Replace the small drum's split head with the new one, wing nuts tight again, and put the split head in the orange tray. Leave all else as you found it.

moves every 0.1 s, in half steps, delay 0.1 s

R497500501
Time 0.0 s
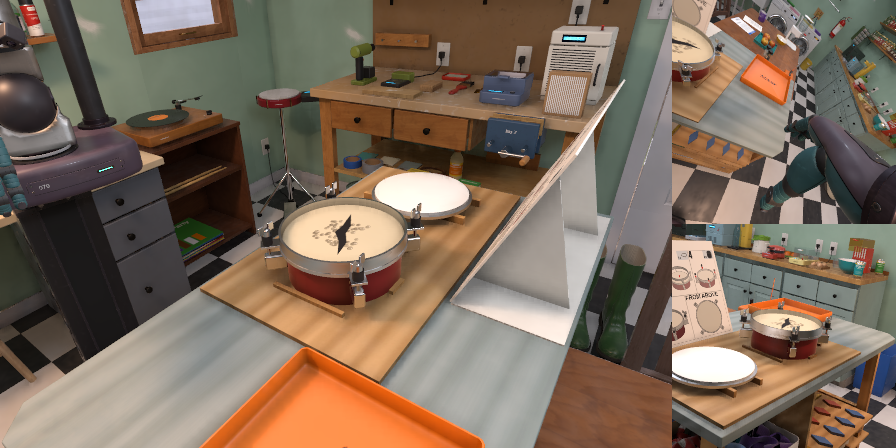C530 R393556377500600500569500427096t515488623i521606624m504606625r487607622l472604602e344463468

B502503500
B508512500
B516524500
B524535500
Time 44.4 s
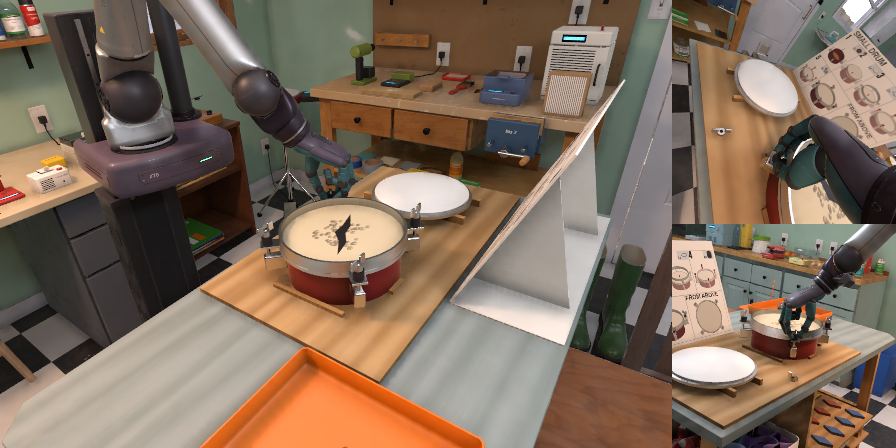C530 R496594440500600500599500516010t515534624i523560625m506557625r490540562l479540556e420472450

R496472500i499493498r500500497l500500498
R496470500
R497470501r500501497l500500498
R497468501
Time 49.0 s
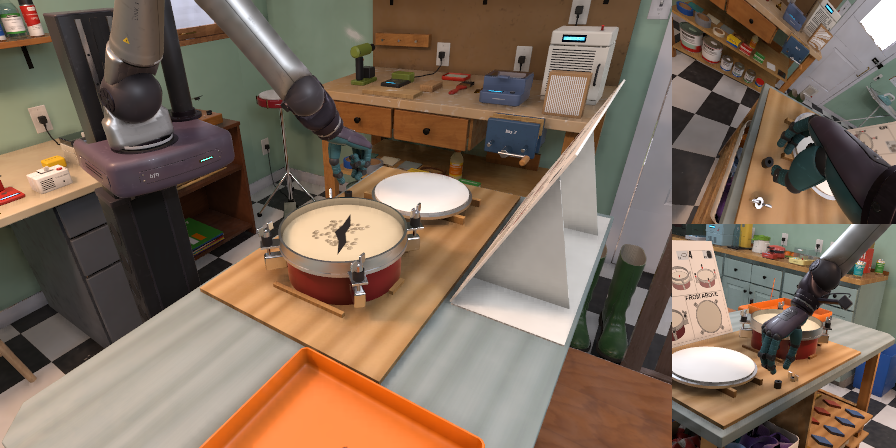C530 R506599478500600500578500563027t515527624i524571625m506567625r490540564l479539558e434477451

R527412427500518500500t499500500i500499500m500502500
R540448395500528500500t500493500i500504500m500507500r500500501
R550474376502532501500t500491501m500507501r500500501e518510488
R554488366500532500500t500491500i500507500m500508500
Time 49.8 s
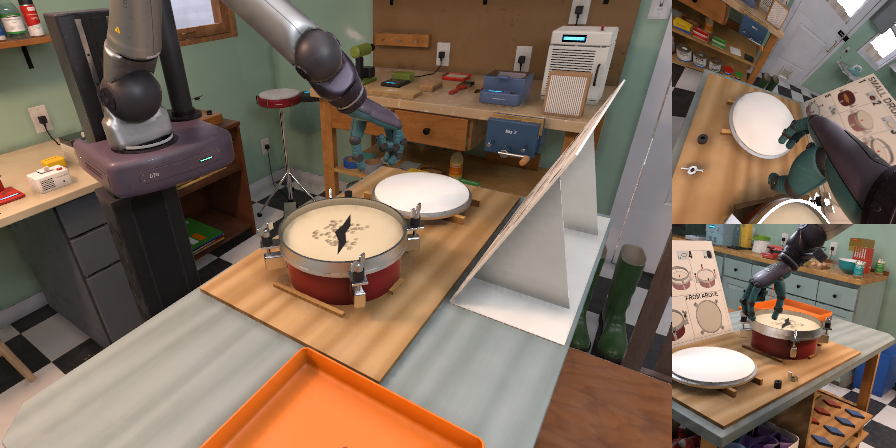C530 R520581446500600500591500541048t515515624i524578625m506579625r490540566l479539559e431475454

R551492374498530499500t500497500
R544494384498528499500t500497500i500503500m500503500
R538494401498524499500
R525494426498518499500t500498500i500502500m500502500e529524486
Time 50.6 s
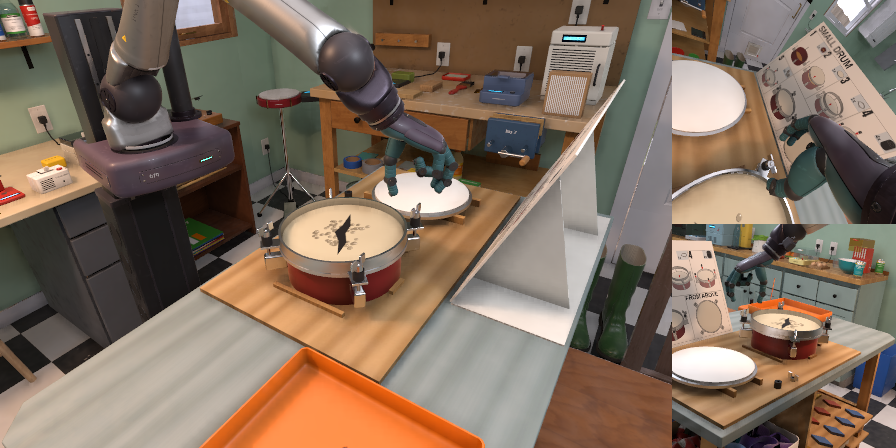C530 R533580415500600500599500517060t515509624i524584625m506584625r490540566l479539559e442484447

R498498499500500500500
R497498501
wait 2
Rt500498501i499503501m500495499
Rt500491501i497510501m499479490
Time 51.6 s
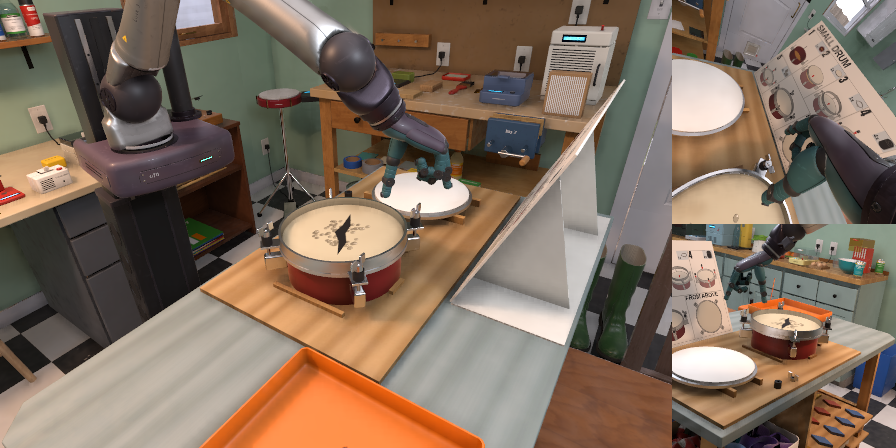C530 R533580414500600500599500517069t515491624i517604625m505547588r490540566l479539559e442484447

Rm501498493
Rm500500494
Rt500505501i499495501
R498506499t500511501i499488501
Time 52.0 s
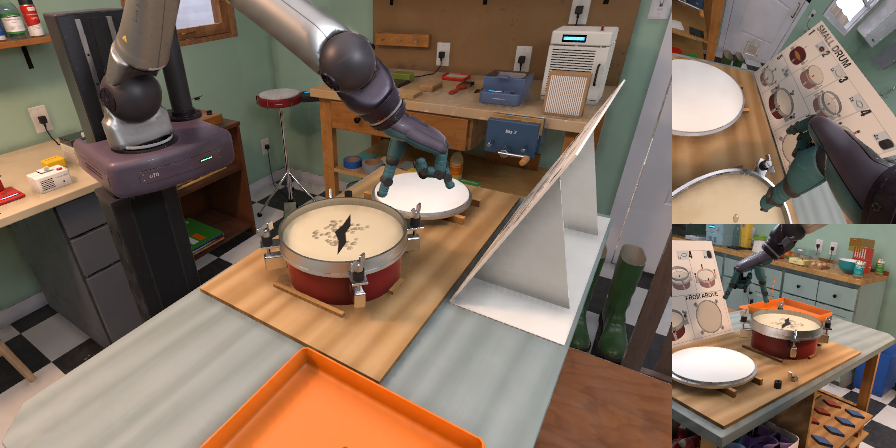C530 R533580414500600500599500517071t515488623i516605624m506544575r490540566l479539559e442484447

R498514499t500515501i499488501
R496520499t500512500i500492499
R496522499t500511500i500491499
R496524499t500513500i500489500
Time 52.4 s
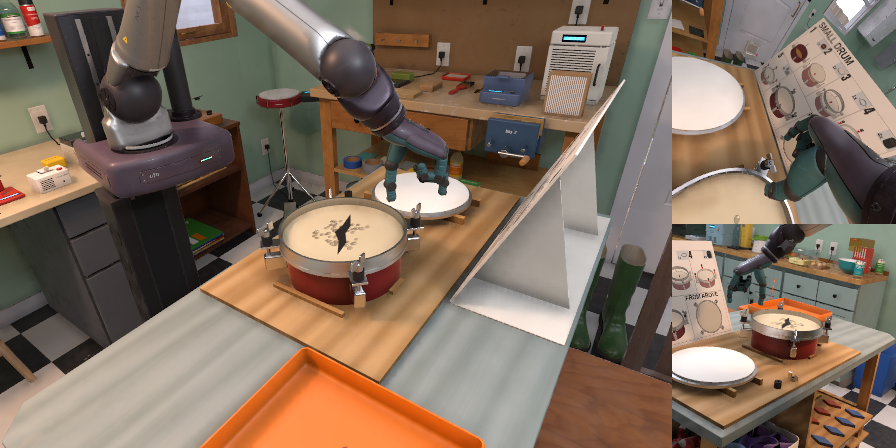C530 R534582414500600500599500517048t515504624i515590625m506544574r490540566l479539559e443485446

R497524497t500513500i500487500
R496526499t500511500i500488500
R496526499t500509500i500488500
R497526501t500508500i500489500
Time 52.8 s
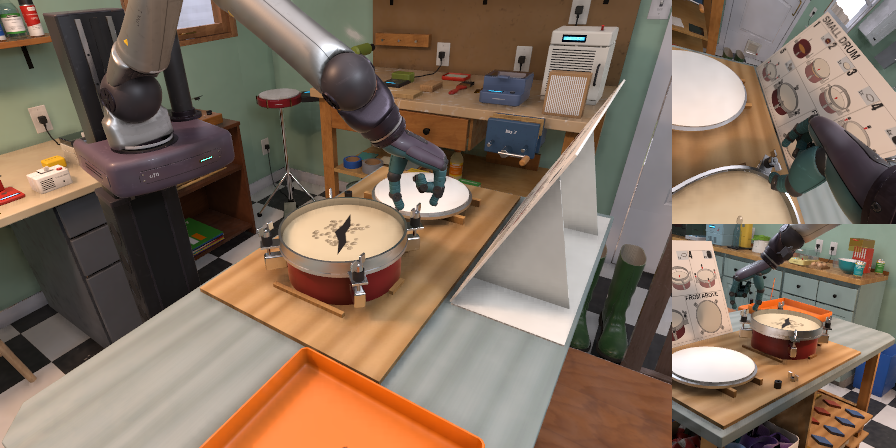C530 R533587414500600500599500516026t515519625i515575625m506544574r490540566l479539559e444486445

R497522501t500509500i500491500
R497514501500494500500t500510500i501488500
R496506500500486500500t500511500i500494500
R496500499500476500500t500504500i500494500
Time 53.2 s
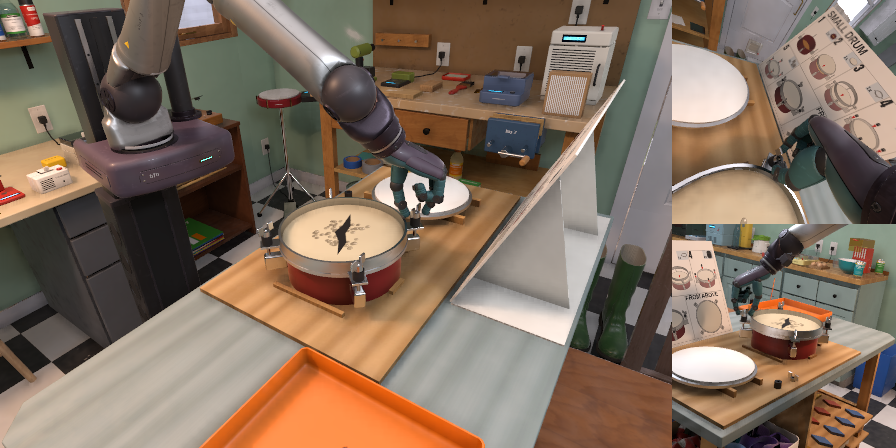C530 R533590414500600500598500518010t515529625i517564626m507543574r490540566l478539559e444488443

R496500499500468500500t500505500
R496498499500460500500t501503499i501495499
R496498499500456500500t500508497i501491497m500500498r500500497l500500498
R498498499500452500500t500512495i502487495m500500497l501500497
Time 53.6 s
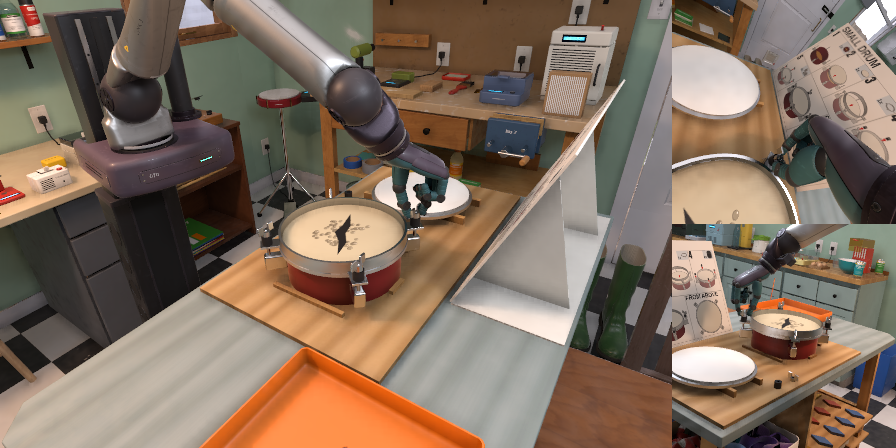C530 R533590414500600500593500536004t516533625i515560626m506544574r490540566l479539559e445491439

R498498499500452500500t498507498i502492497m500500497r500500497
R498498499500450500500t498508498i502490497m500500497r500500497l501501497
R498498499500450500500t497510497i502489496m500500497r500500497
R498498499500450500500t496512496i503487495m500500497r500500497l500500498
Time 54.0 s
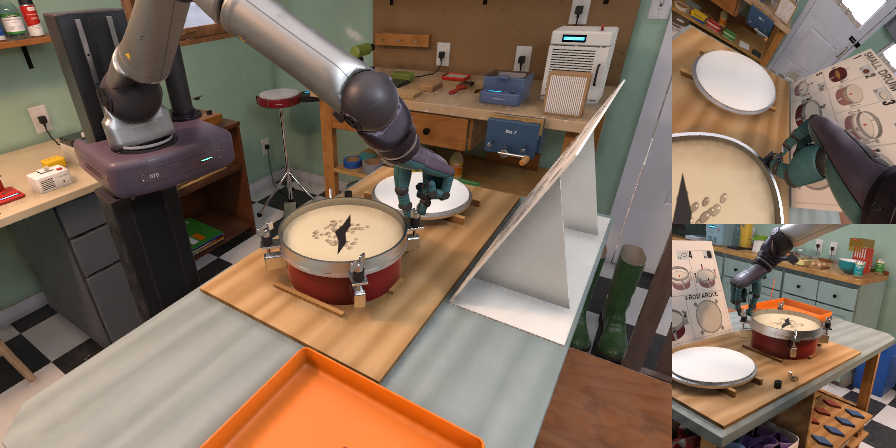C530 R534590413500600499580501560003t522534624i516560626m506544570r490540562l479540555e447496434

R497498501502450501500t495513495i503485494m500500497r500500497l500500498
R495498502502448501500t493514495i503483494m500500497l500500498
R495498502501448498500t493514495i503483494m500500497r500501497l500501498
R494498504501450498500m500500497
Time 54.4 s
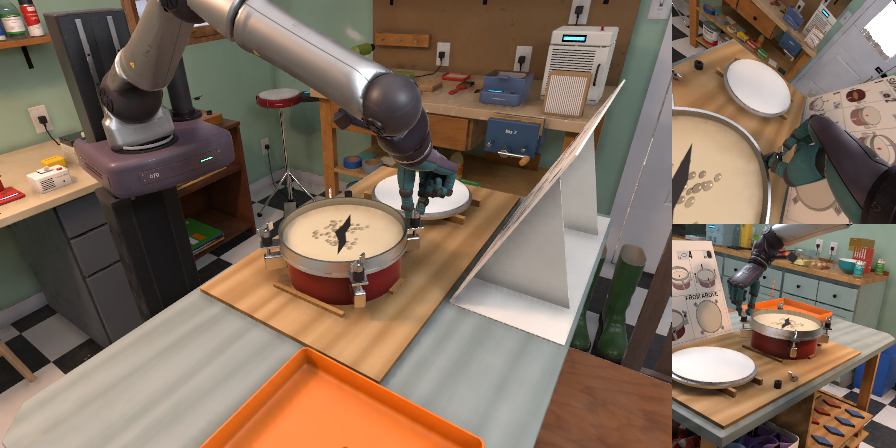C530 R534590413500600500560500580001t524536623i516559625m506544567r490540559l479540553e450503430

R492496503500454500500m500500497l500501499
R493498501500460500500t495514495r499501499l500501499
R495498502500466500500t498512496i502486495m500501498
R496498500500474500500t500506498i502491497r500501499
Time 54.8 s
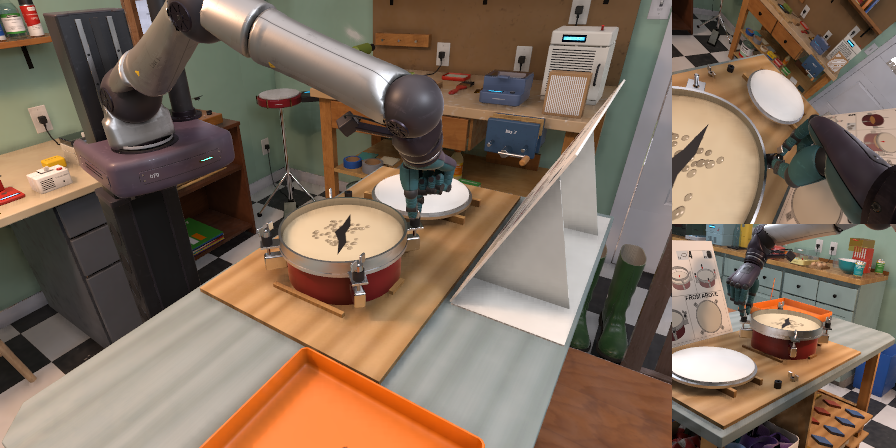C530 R534590413500600500537500593001t519536623i516559625m506544563r490541557l478541551e454510428

R495498502500482500500t500504499i501494498
R495498502500498500500t500502500i500498500m500499501
R495498502500514500500t500499500i500501500r500499500
R492498499500530500500t500498500i500503500
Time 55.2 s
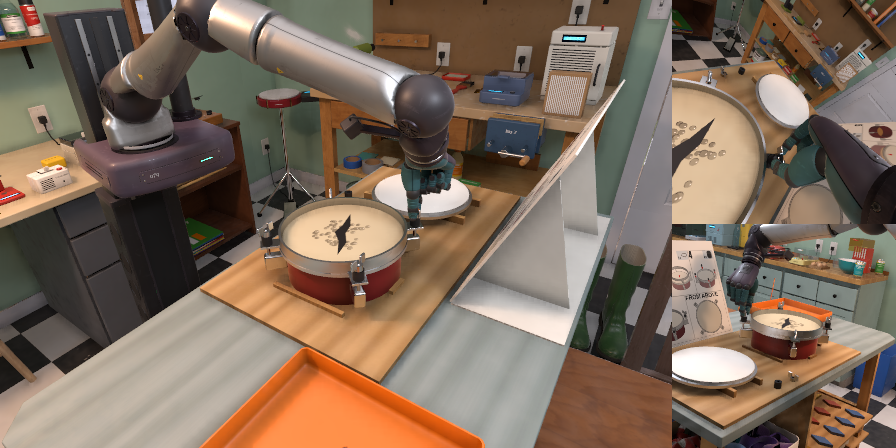C530 R534590414501600500530500595003t519534624i515560626m506545563r490542556l478542551e456513428

R486498497500540500500t500501499i500499499e477458508
R483498495500546500500t500499500i500501500
R481496494500548500500t500494500i500505500m500500501r500500501l500499501
R481496494500550500500t498481501i500519499m500498504r500500504l500499504
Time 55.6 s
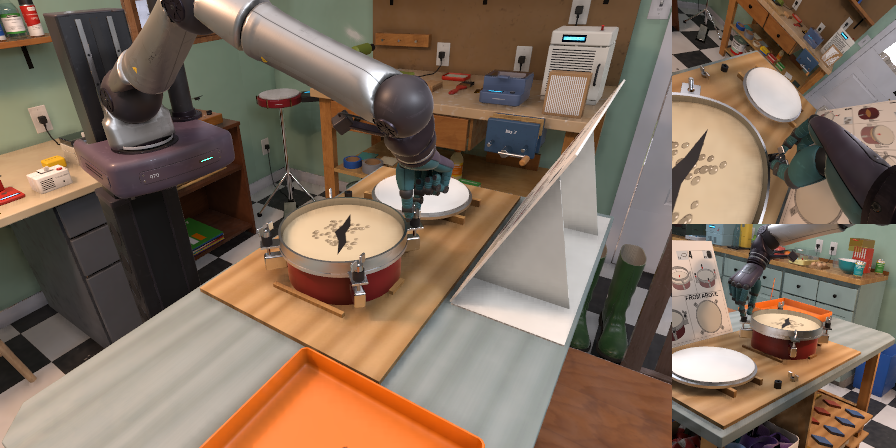C530 R532590413500600500549500587006t519534624i515564626m506544564r490541556l478542551e452507429

R481496494500552500500t497494500i500507499m500499507r500499504l500499503
R483494495500552500500t497487500i500514499m500500506r500499506l501498503
R483494495500550500500t498495500i500503500m500501506l501499504
R482494497500550500500t499482500i500514500r500501503
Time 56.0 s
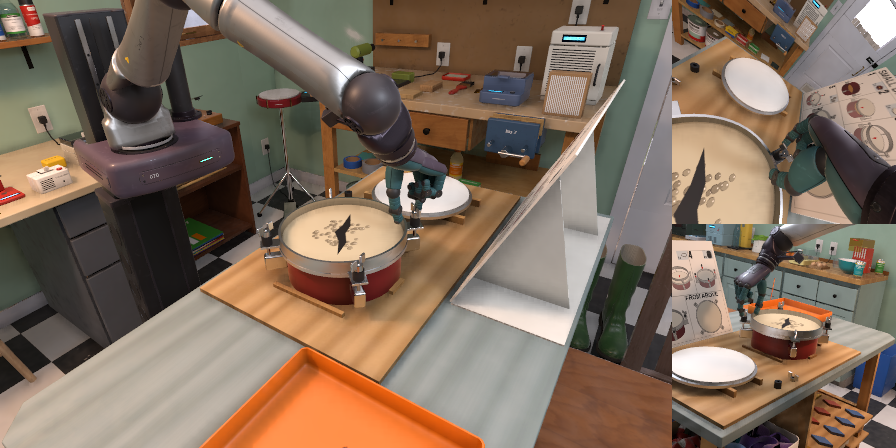C530 R530590412500600500572500569027t516519624i515579625m506543570r490540562l479539555e446498432

R482494497500548500500t499494500i500502500m500500503r500500502l500500503
R484494498501542498500t499485500i500512500r500500502
R486496497499534497500t500490500l500500502
R488498497498522499500
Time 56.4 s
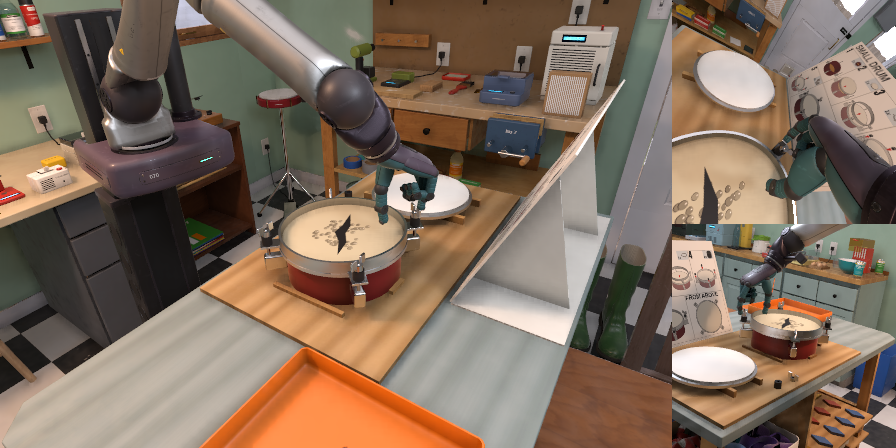C530 R527589412500600500588500548047t515505625i515589625m506543574r491540565l479539559e442491435

hold
R496498500
hold
hold
hold
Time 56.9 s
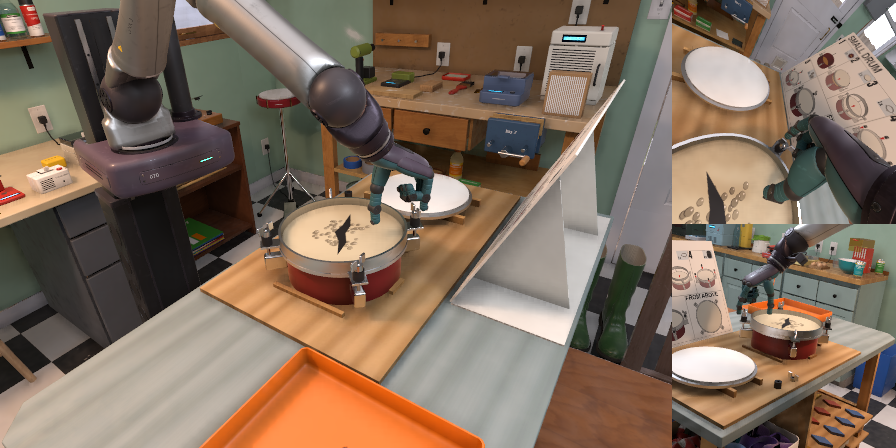C530 R526589412500600500591500541054t515499625i515594625m506543574r490540566l479539560e440489437

hold
R493498501
R488500502
R484500502
R483500504
R483498504
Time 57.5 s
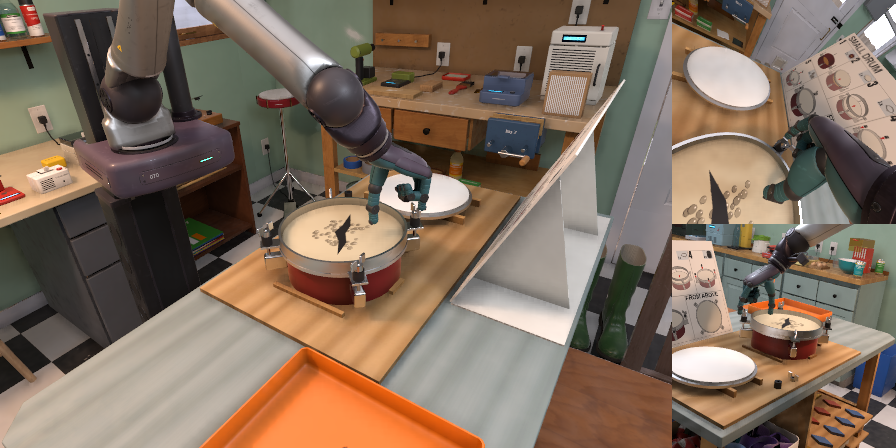C530 R525589412500600499591500541054t515499625i515594625m506543574r490540566l479539560e440488437

R483498504
R483500504
R482500501
R481498499
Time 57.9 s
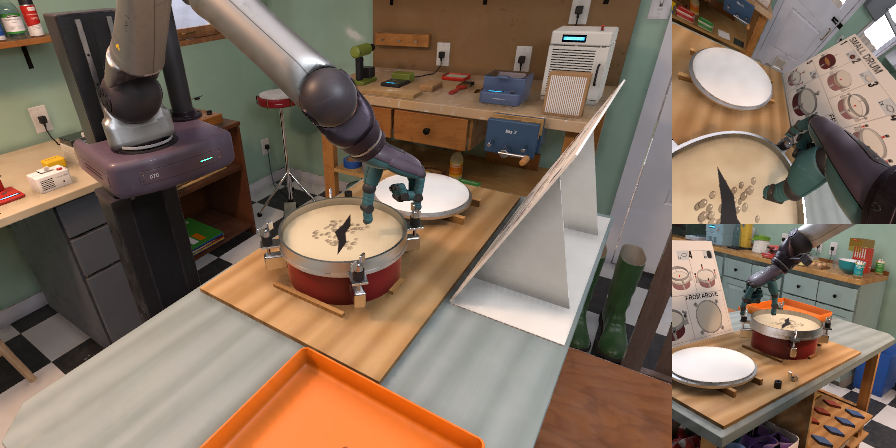C530 R523589412500600499591500541055t515499625i515596625m506543574r490540566l479539560e438487437

R480498496
R481498494i501495501
R483498493
R486498492i501493502
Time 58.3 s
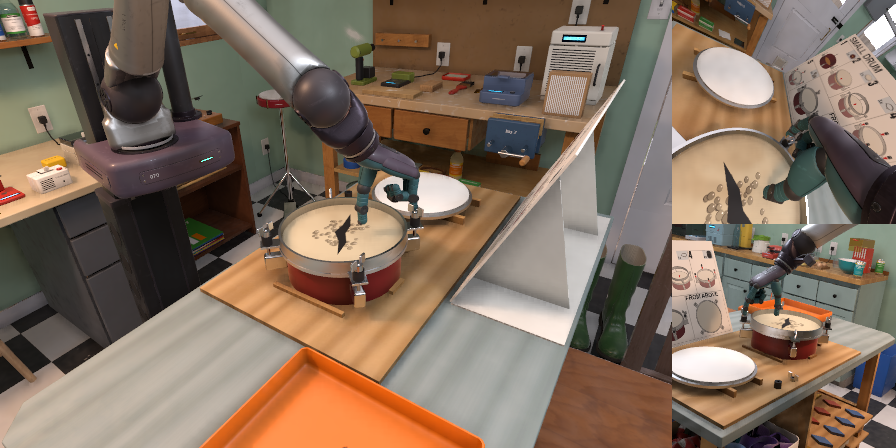C530 R521589412500600499591500541056t515499625i514598624m506543574r490540566l479539560e437486437

R487500488i501492502
R489500485
R492500482i500492501
R497498481
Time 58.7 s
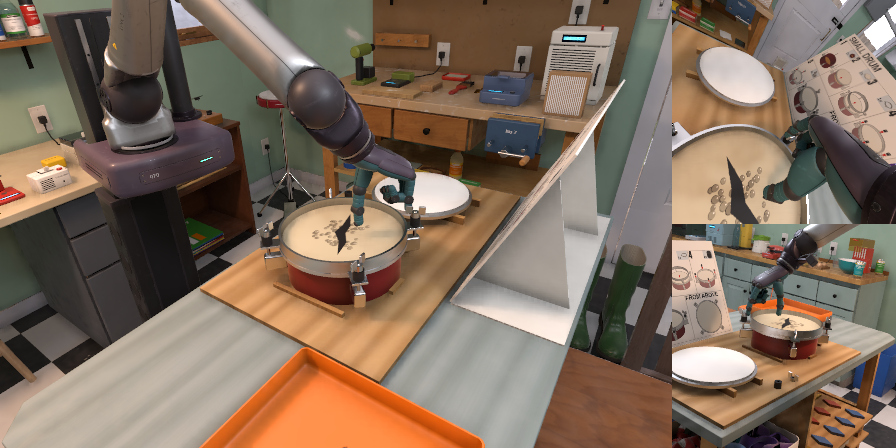C530 R519589411500600500591500541055t515499625i516596626m506543574r490540566l479539560e436486436

R499498482i499494500
R500498483i498496500
R502496484i498498500
R504496484i498500500
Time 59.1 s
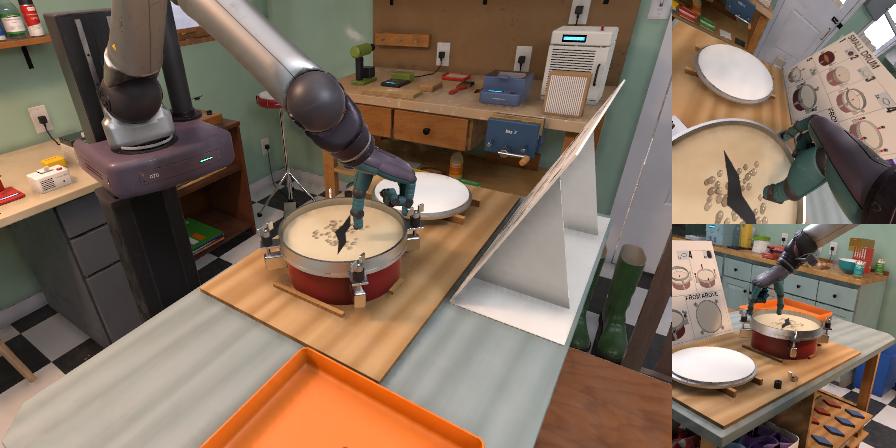C530 R519589408500600500591500542052t515500625i517590626m506543574r490540566l479539560e436487435

R506496485i498501500e513508499
R510498487i497502499
R513498490i497503499
R513498494i498505499
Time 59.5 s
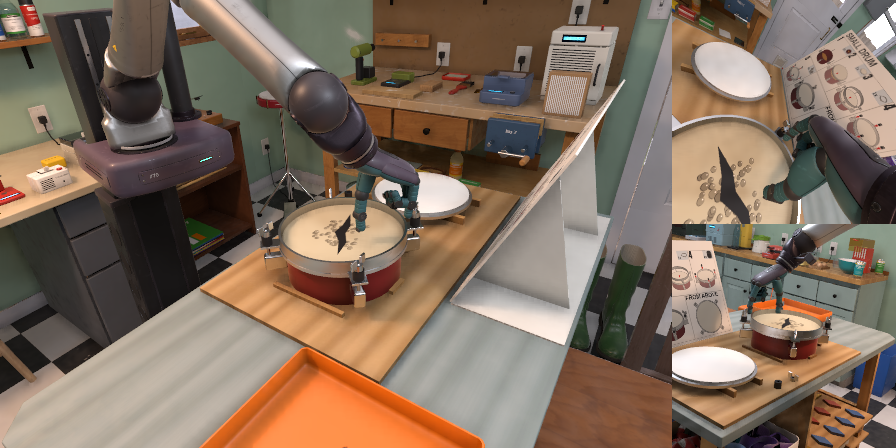C530 R520589406500600500591500542052t515499625i516589626m506543574r490540566l479539560e438488435

R512498496i498506499
R513498501i499506499
R514498503i499506499
R512498507i500506499
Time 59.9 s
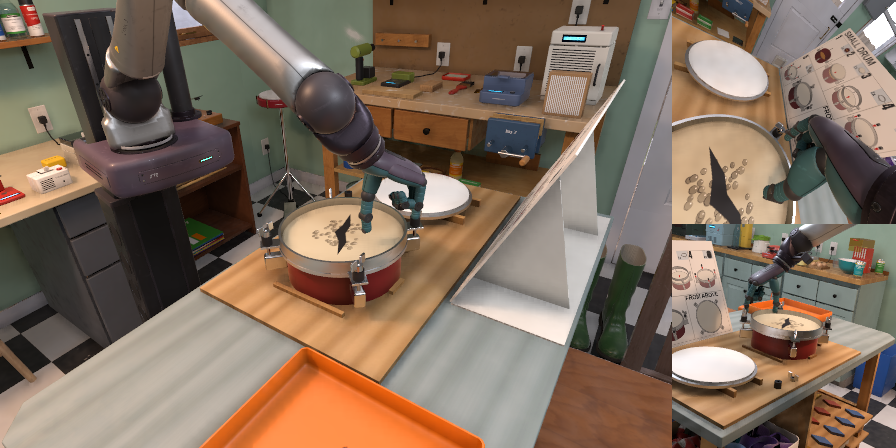C530 R523589405500600500591500541053t515499625i514591626m506543574r490540566l479539560e439490434

R511498509i500506499
R510498513i500507499
R507500516
R504500517
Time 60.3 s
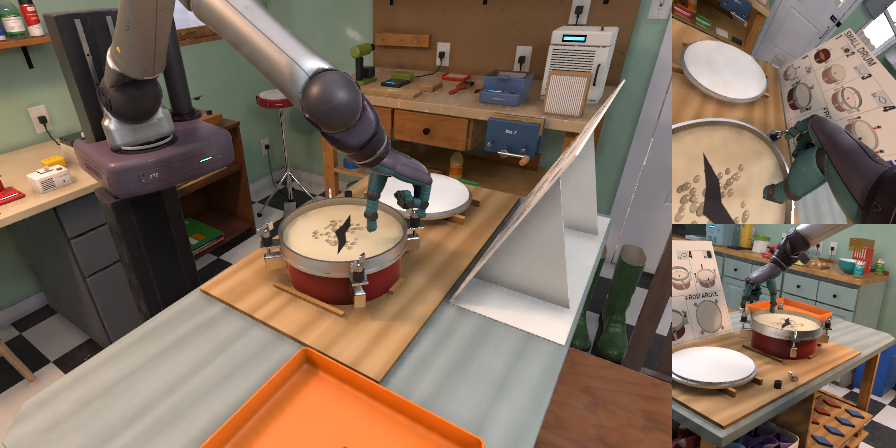C530 R525589406500600499591500541054t515500625i514593626m506543574r490540566l479539560e440490435

R501500518i501505499
R499498519
R496498520
R494498519i502502499
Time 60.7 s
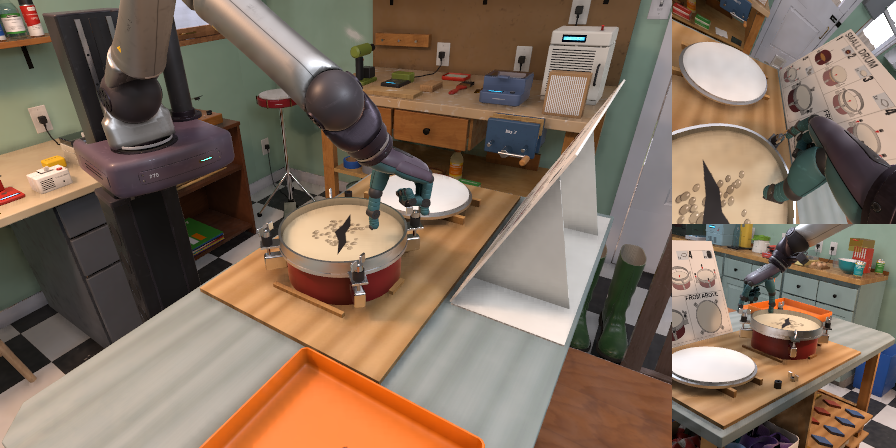C530 R526589408500600499591500541055t515500625i513596625m506543574r490540566l479539560e440490436

R493498519
R491498518i503500500
R489498517
R487498516i503499501
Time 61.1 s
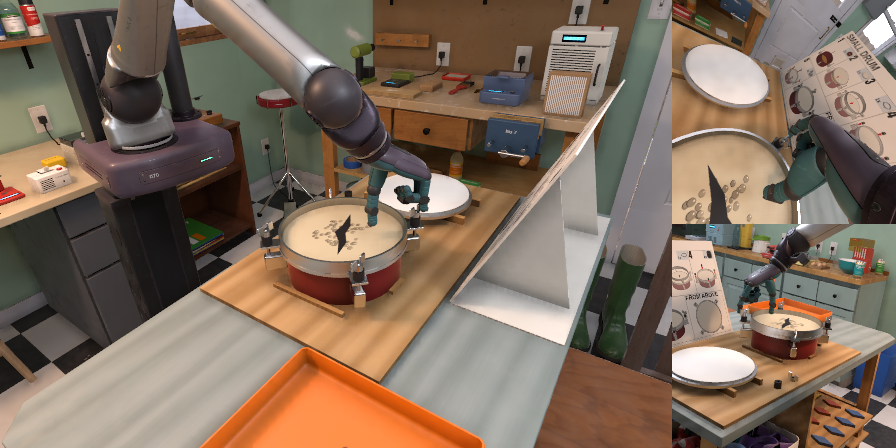C530 R525589410500600499591500541056t515500625i514598624m506543574r490540566l479539560e440488437

R483498515i502497501
R483498510i502496501
R481500505i502495501
R480500501i501495501
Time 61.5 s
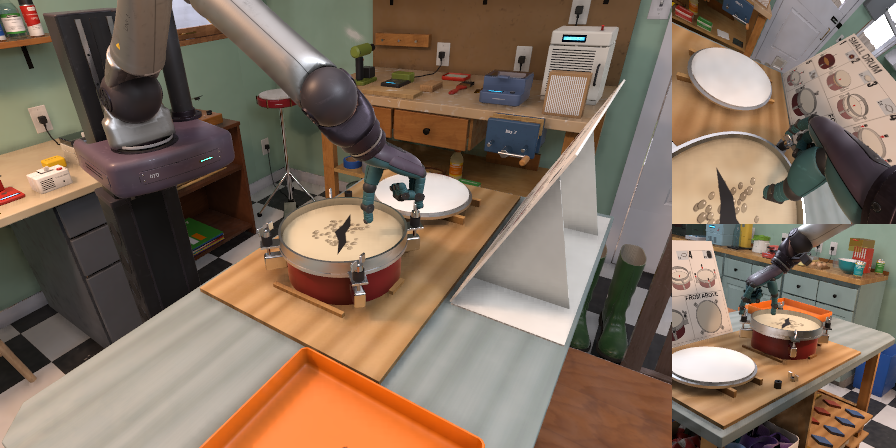C530 R523589412500600500591500541056t515500625i516598624m506543574r490540566l479539560e438487437

R482500497i501495502
R483498495i500494502
R484498491
R486498488i500493501
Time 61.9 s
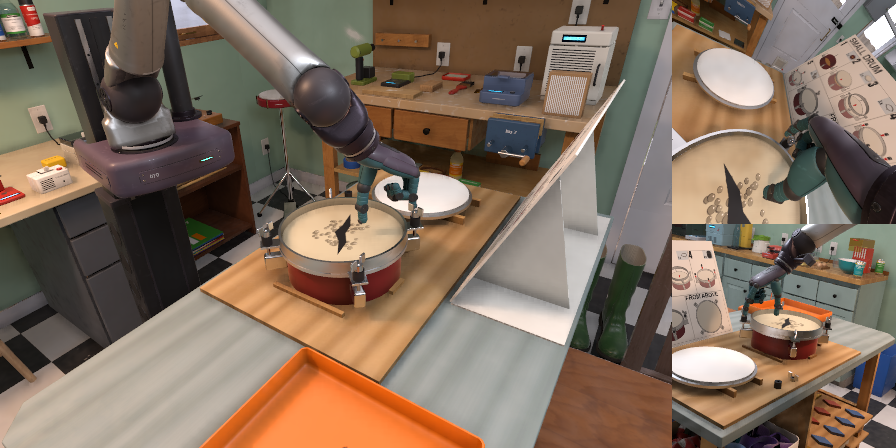C530 R521589412500600500591500541056t515500625i516597625m506543574r490540566l479539560e437486437

R486498486i499494500
R490498483i499494500
R492498482
R494500483
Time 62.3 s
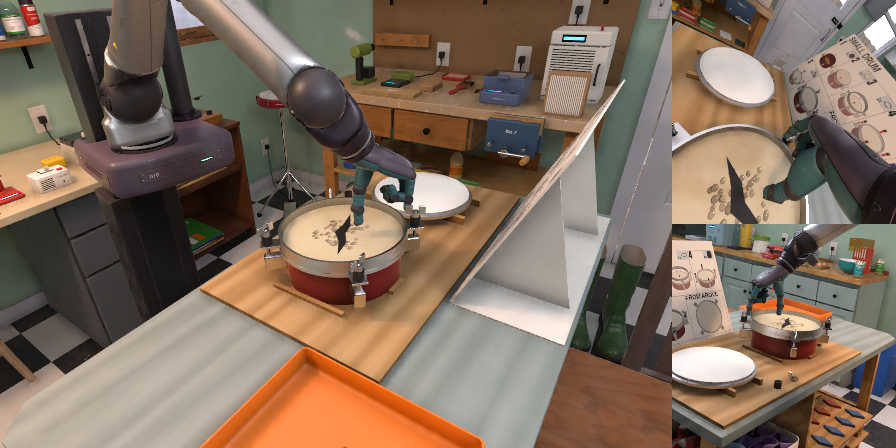C530 R519589411500600500591500542054t515500625i516594626m506543574r490540566l479539560e436486436

R497500481i498496500
R499498482
R502498484
R506496485i498499500
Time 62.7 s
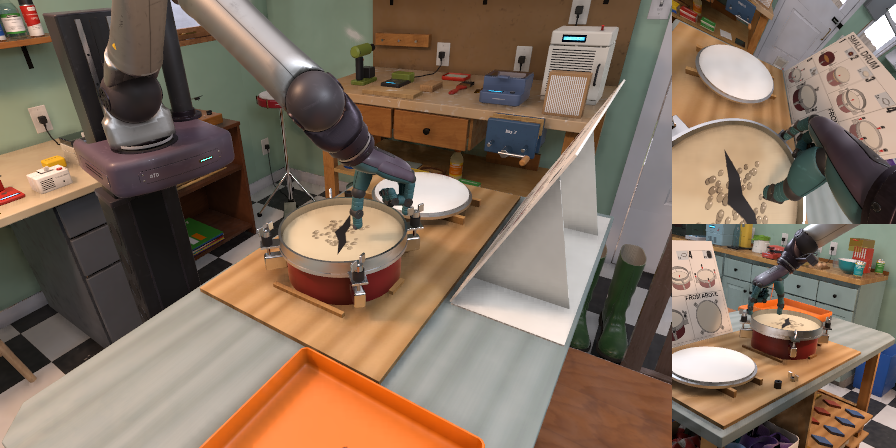C530 R519589408500600500591500542053t515499625i516591626m506543574r490540566l479539560e436487435

R508496486i498501500
R510496487
R511496489i498503500
R514496493i498504500
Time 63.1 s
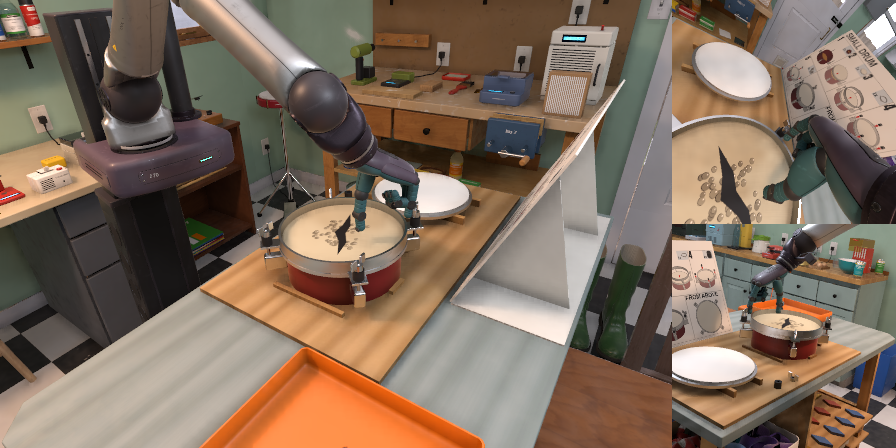C530 R520589406500600500591500542052t515499625i515590626m506543574r490540566l479539560e437488434

R514496497i498505499
R515496500
R514498503i499505499
R513498505i500506499
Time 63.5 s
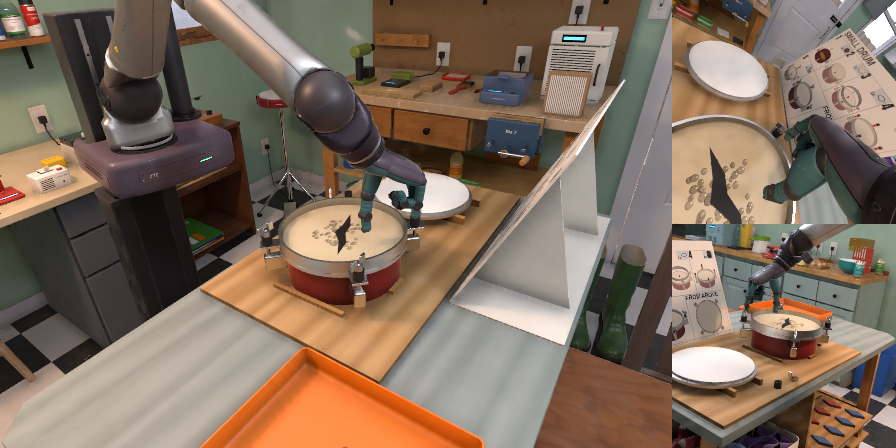C530 R523589405500600500591500541053t515499625i514591626m506543574r490540566l479539560e439490434

R512498507i500506499
R509498510i500507499
R507498514
R504498517
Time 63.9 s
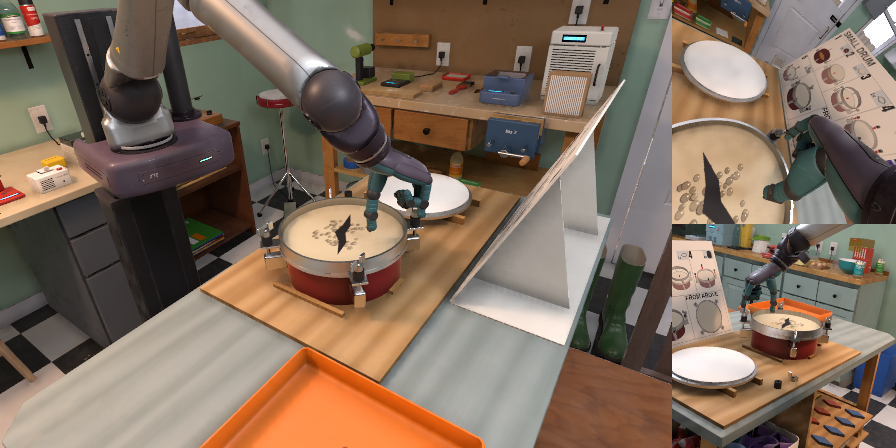C530 R525589405500600499591500541054t515499625i514593626m506543574r490540566l479539560e440490434

R501498518i501505499
R501498520
R498498521i502504499
R494500519i502503499
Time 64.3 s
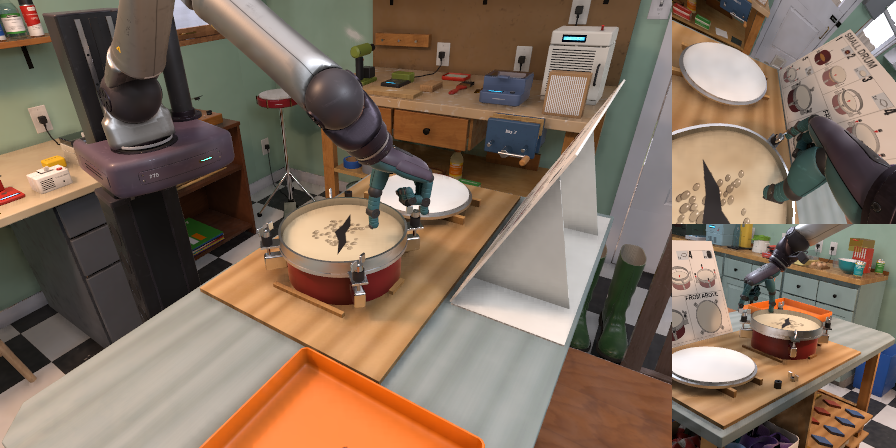C530 R526589408500600499591500541055t515500625i514596625m506543574r490540566l479539560e440490435

R493500519i502502499
R491500518i502501499
R490498515i503499500
R486500514
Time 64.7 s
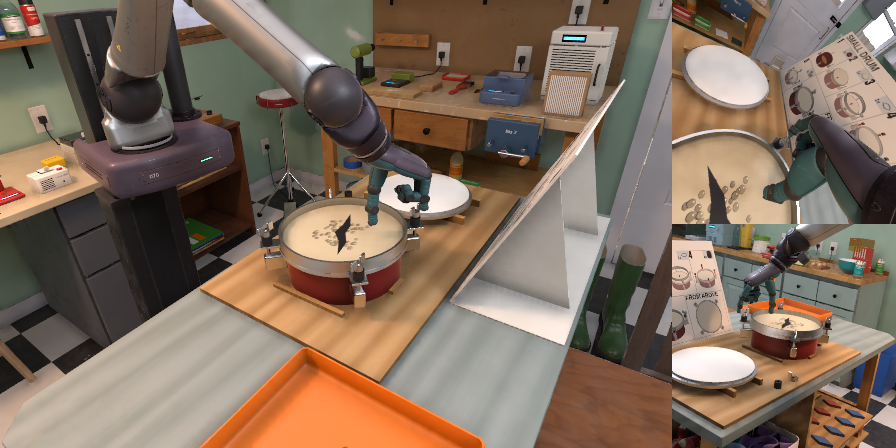C530 R525589410500600499591500541056t515500625i514598624m506543574r490540566l479539560e439488436

Ri502498501
Ri502497501
Ri501496502
Ri501495502
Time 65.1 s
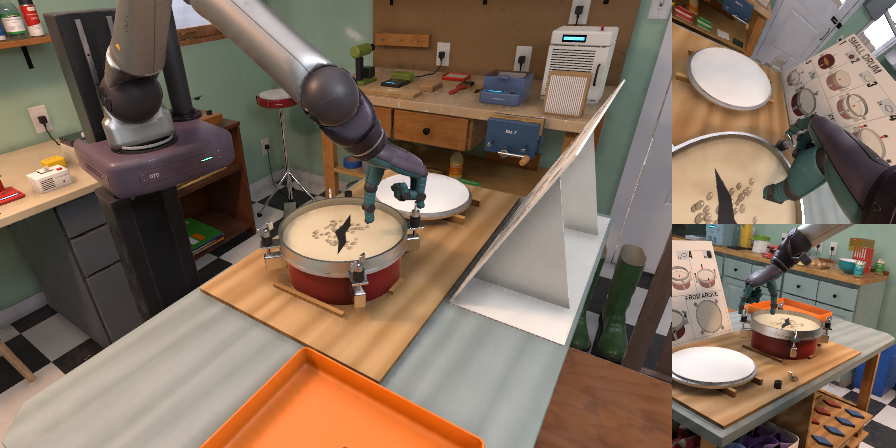C530 R524589412500600499591500541056t515500625i516598624m506543574r490540566l479539560e438487437

Ri501494502
Ri500494501
Ri500494501
hold
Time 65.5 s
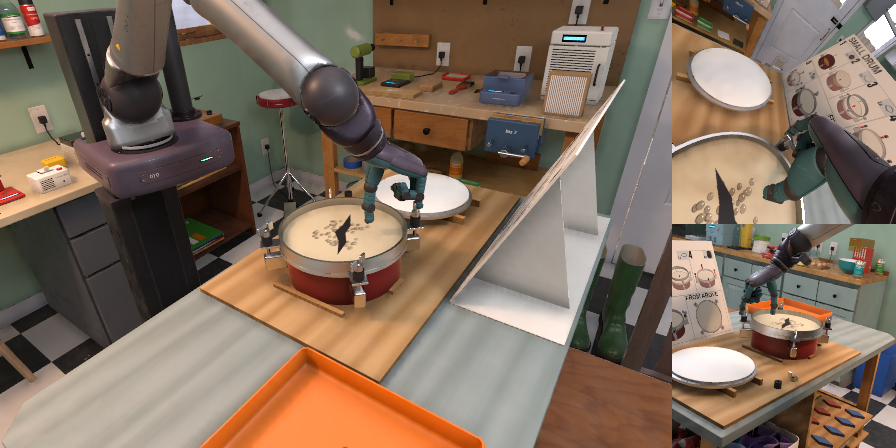C530 R524589412500600500591500541055t515500625i516596625m506543574r490540566l479539560e438487437

Ri500495500
R494498500
R490498503
R486496503i500495501
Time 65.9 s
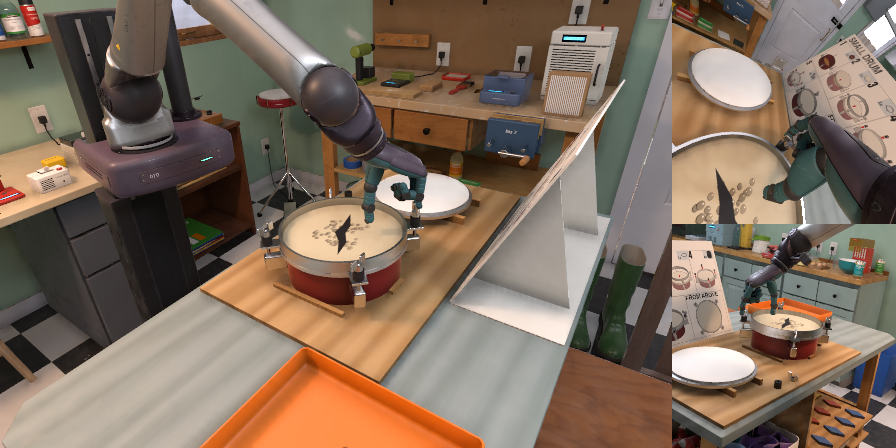C530 R524589412500600500591500541055t515500625i516595625m506543574r490540566l479539560e438487437

R482496501i500495501
R480496501i500495501
R482498497i500495501
R483498495e497498501
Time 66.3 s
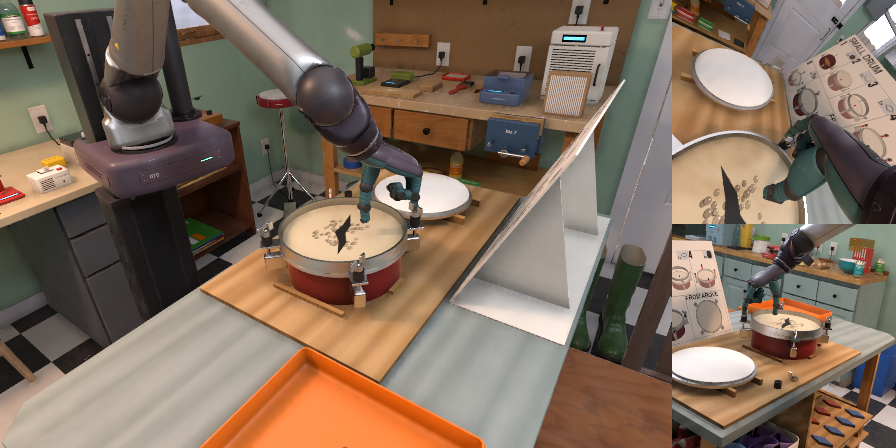C530 R522589413500600500591500541055t515500625i515595625m506543574r490540566l479539560e437486437

R484498491
R486498488
R488498487
R491498484
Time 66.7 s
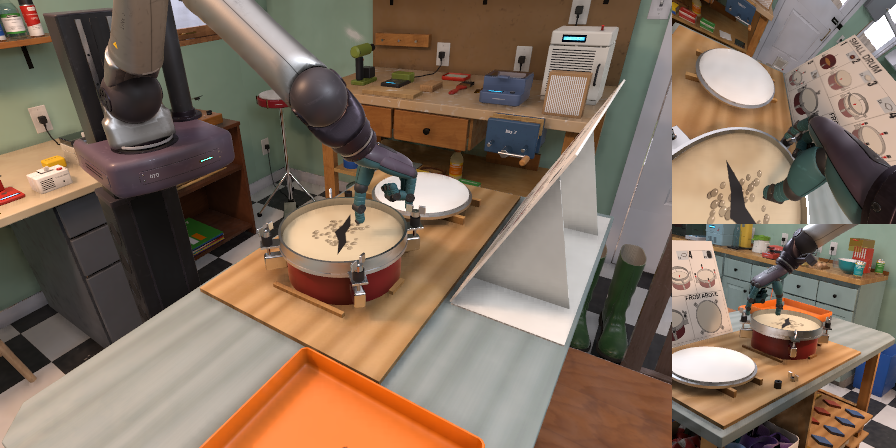C530 R520589412500600500591500541054t515500625i515594626m506543574r490540566l479539560e436486437

R494498483i499495500
R497498481
R497498480
R501498481
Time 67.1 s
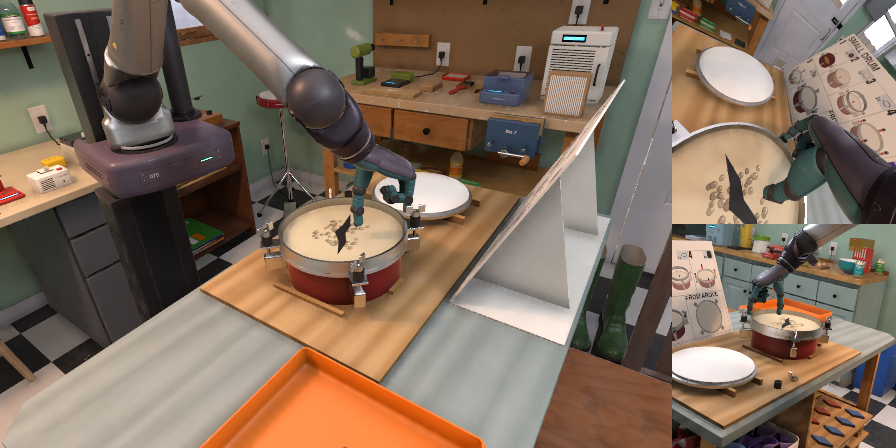C530 R519589410500600500591500542053t515500625i516592626m506543574r490540566l479539560e436486436

R503498482i499499500
R505496483
R507498483i498501500
R509498484
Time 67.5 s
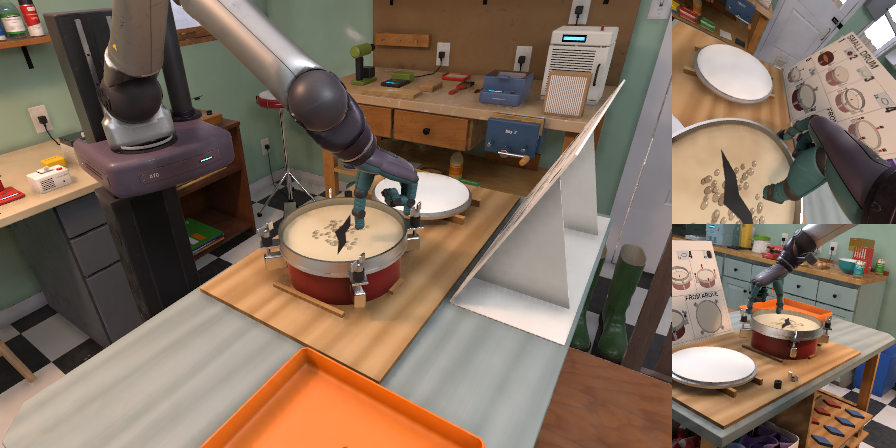C530 R520589407500600500591500542053t515499625i517591626m506543574r490540566l479539560e437488435

R512498487501502498500i497503500
R512496492i497504499
R513496494i498505499
R513496499
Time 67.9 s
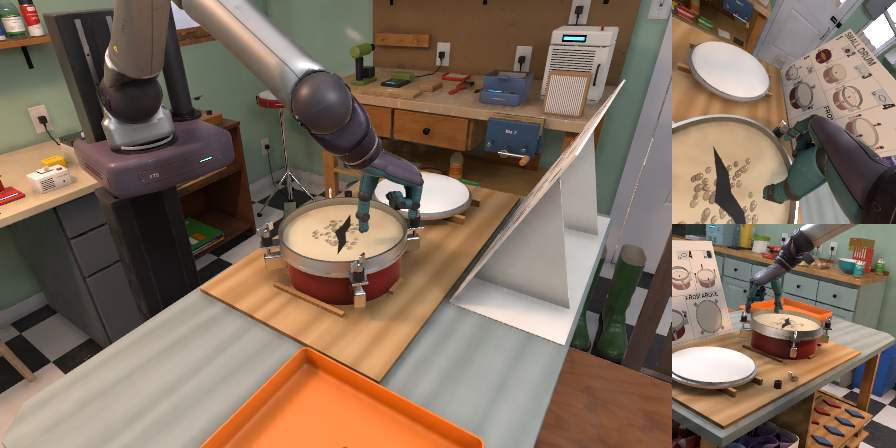C530 R522589405500600500591500542052t515499625i514590626m506543574r490540566l479539560e438489434

R514498503i499506499
R512498507
R511498509i500506499
R510496513i500506499
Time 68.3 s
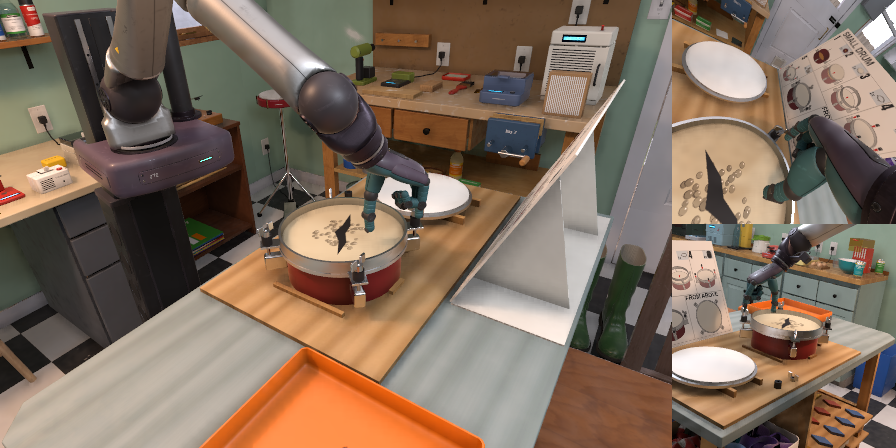C530 R524589405500600500591500541053t515499625i514592626m506543574r490540566l479539560e439490434

R509496516i500507499
R506496517
R503498520i501505499
R499498519
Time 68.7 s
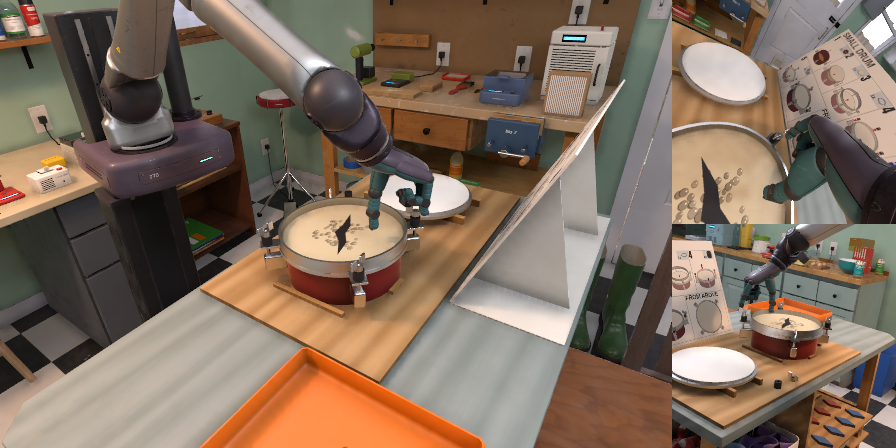C530 R526589407500600500591500541055t515499625i513595625m506543574r490540566l479539560e440490435

R496498520i502503499
R493498519
R491498518i503502500
R489498517i503501500
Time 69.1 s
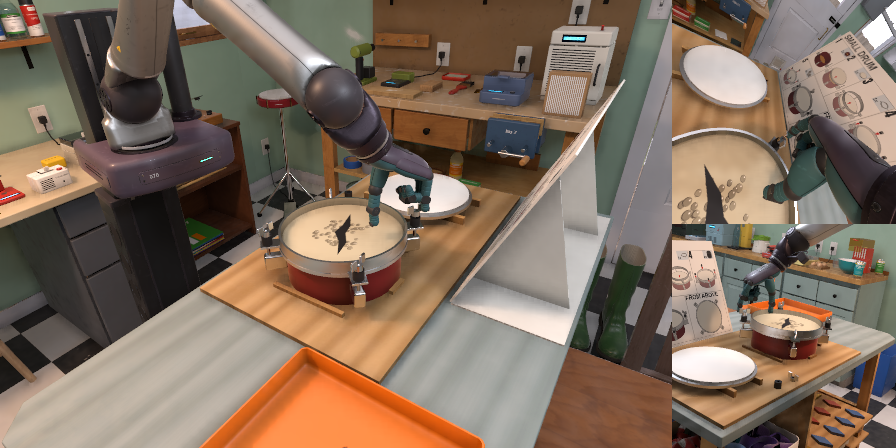C530 R526589409500600500591500541056t515500625i514597625m506543574r490540566l479539560e440489436

R488498514i503499500
R486498514
R485498511i502497501
R482498508i501496501
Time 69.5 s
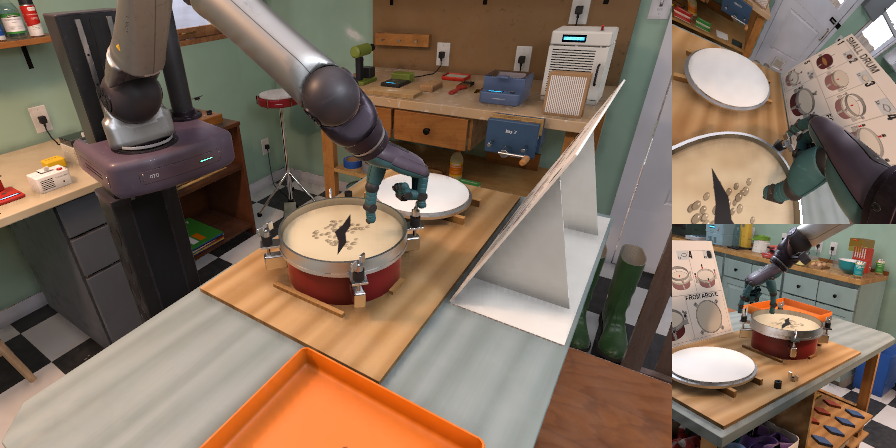C530 R524588412500600500591500541056t515500625i515598624m506543574r490540566l479539560e439488437

R481498505
R480498501i501495501
R481498499i501495502
R483498495i501494502
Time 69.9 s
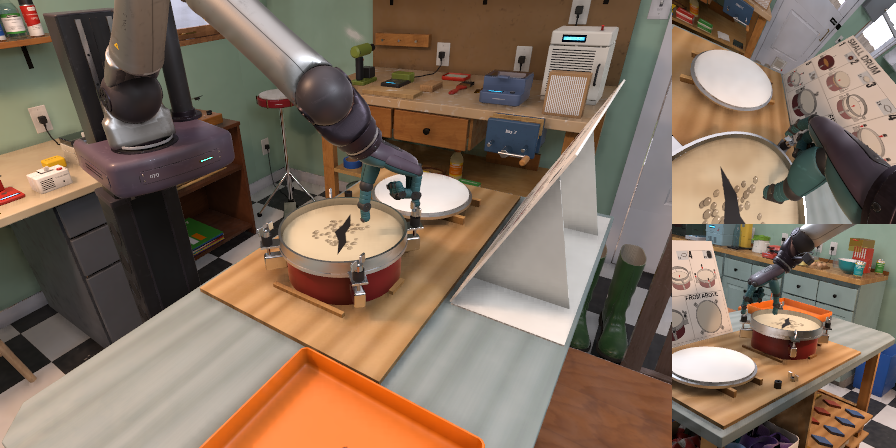C530 R522588413500600500591500541056t515500625i516598624m506543574r490540566l479539560e437486437

R484498491i500493501
R487498488
R488498487i499494501
R491498485
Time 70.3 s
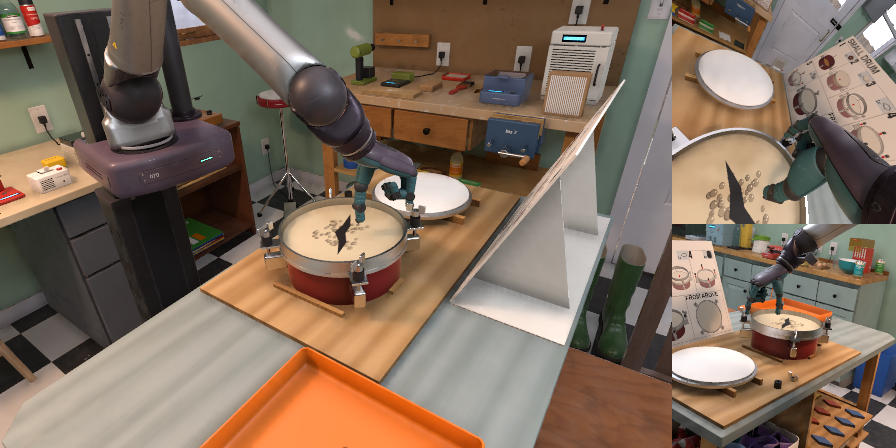C530 R520588412500600500591500541055t515500625i516595625m506543574r490540566l479539560e436486437

R491498484i499495501
R496498483
R499498482i498495500
R500498483
